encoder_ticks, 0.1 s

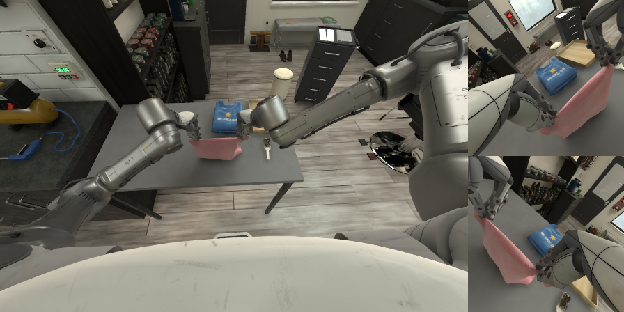R joints 85 53 -109 131 25 -58 108, 545 -58 187, -2 9 -100, 96 29 0, 0, tips 17 40 135, 29 55 136, 7 57 136, -11 52 132. L joints 28 37 -39 133 27 -92 52, 546 129 188, -2 -9 -100, -97 25 0, 0, tips 17 -41 135, 29 -51 135, 7 -54 137, -11 -51 132. Torso joints 819. Base. Camera 125 -3 684, 54 -3 -84, -5 -100 0
3020,2645,806,3535,2335,1392,3278,0,17,40,135,29,55,136,7,57,136,-11,52,132,2372,2467,1605,3557,2350,1003,2637,0,17,-41,135,29,-51,135,7,-54,137,-11,-51,132,819,0,0,2048

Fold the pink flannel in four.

2985,2638,800,3558,2291,1358,3297,0,20,67,124,22,40,130,6,47,131,-11,52,131,2333,2469,1586,3583,2314,1007,2644,0,20,-67,125,22,-39,130,6,-45,132,-11,-52,132,819,0,0,2048
